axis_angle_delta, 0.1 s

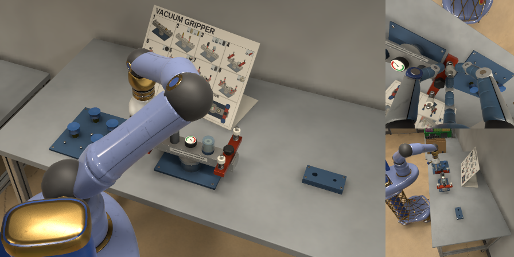R 364 -184 149, -1 0 -100, 53 85 0, 25, tips 0 -20 146, 18 10 146, -18 10 147. Base. Camera -682 -165 1145, 72 -10 -68, -13 -99 1

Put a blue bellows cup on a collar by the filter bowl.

position: 0.0 0.0 0.3; gripper: 2.6; thumb: 0.0 -0.1 0.0; index: 0.0 0.0 0.0; middle: -0.1 0.0 0.0
